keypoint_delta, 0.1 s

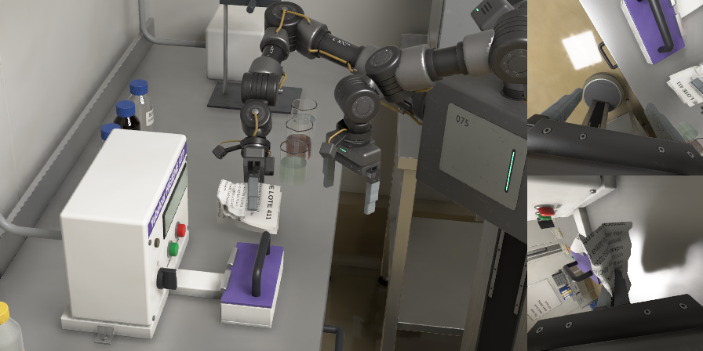R 2 1060 1645, -2 64 -77, 2 77 64, 2. L 191 916 1473, 0 100 0, -60 0 80, 110. Camera 1135, 1 51 86, 100 -3 0

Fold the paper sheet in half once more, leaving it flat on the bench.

R500522512503502501502495495 L500500500
